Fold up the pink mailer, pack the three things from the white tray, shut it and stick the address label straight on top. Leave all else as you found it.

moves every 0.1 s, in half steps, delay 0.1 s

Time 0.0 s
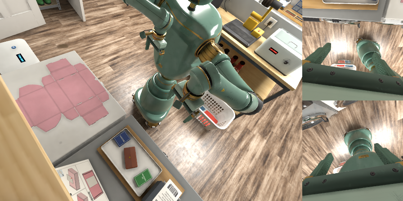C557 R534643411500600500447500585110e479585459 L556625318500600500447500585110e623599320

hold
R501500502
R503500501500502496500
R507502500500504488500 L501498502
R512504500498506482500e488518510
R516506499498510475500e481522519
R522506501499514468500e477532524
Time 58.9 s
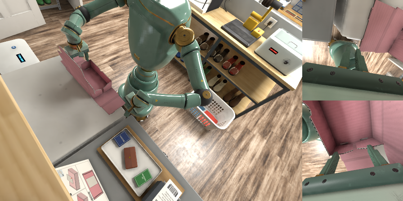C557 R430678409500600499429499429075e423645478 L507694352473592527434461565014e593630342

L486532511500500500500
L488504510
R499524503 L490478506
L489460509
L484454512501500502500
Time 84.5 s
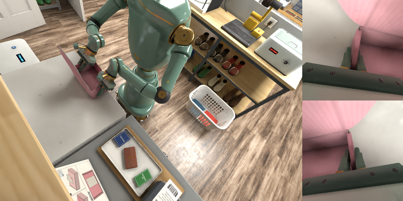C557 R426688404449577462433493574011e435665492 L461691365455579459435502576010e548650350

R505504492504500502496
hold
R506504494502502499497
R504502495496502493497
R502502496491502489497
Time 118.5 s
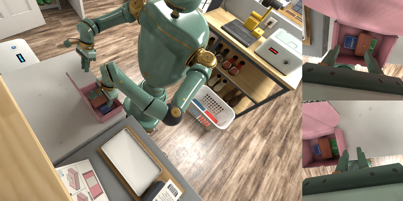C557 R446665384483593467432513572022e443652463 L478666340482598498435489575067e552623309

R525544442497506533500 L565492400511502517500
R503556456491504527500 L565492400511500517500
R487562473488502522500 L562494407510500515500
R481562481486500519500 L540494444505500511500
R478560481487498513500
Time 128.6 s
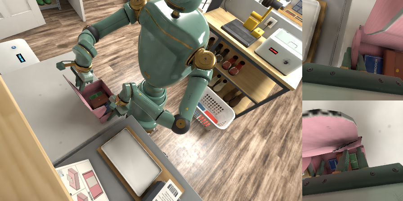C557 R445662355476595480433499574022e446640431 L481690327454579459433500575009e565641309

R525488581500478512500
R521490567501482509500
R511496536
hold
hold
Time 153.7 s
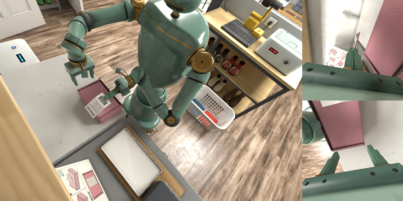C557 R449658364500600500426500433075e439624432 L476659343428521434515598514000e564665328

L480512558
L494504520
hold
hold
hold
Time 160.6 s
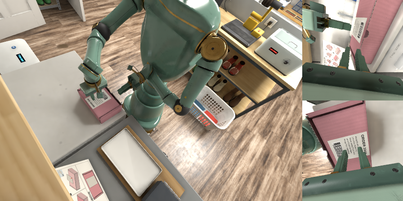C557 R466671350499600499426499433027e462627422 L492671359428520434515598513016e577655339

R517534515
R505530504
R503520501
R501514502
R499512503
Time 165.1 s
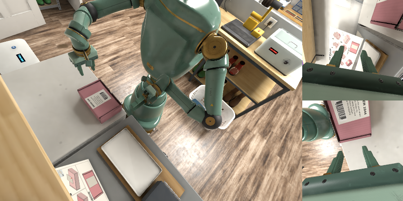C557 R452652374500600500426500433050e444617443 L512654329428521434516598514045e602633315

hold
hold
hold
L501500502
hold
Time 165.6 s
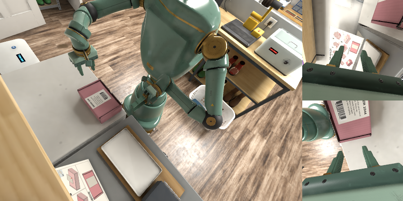C557 R451652374500600500426500433050e444617443 L511654329428521434516598514045e602633314

L501500502
hold
hold
hold
hold
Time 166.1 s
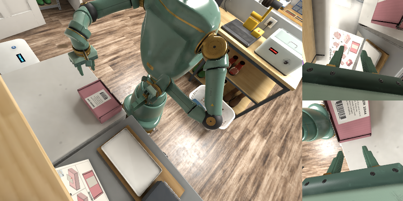C557 R451652374500600500426500433050e444617443 L512654329428521434516598514045e602633314

done
